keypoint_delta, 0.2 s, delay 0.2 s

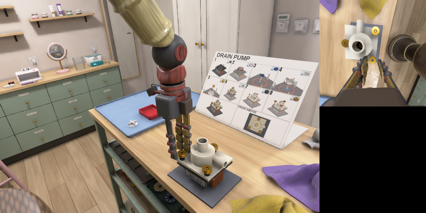R 17 366 489, 1 100 0, -66 1 -75, 32. Camera 466, -4 42 91, 99 11 0

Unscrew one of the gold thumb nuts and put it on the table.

R499500496476500497521499505
